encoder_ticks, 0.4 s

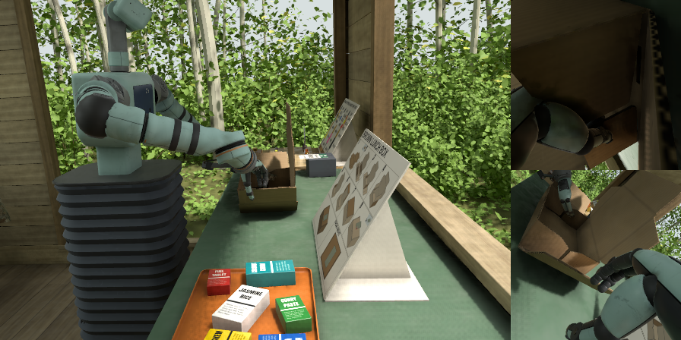R joints 46 81 -58 92 156 -52 -65, 469 -312 125, 11 26 -96, 36 89 28, 51, tips 13 8 104, 18 71 105, 3 71 105. L joints 26 43 -49 111 11 -43 -13, 495 119 46, 85 17 -50, -17 98 5, 0, tips 13 -35 104, 18 -43 104, 6 -44 105. Torso joints 311. Base. Camera 556 -1359 434, -8 97 -24, 100 7 -6
2567,2975,1384,3094,3828,1455,1303,51,13,8,104,18,71,105,3,71,105,2342,2533,1486,3314,2177,1564,1904,0,13,-35,104,18,-43,104,6,-44,105,311,0,0,2048

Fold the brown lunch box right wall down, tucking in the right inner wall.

2489,2916,1459,3050,3791,1434,1294,50,13,8,104,18,71,105,3,71,105,2329,2525,1490,3305,2143,1581,1900,0,19,-72,79,15,-20,89,4,-31,97,311,0,0,2048
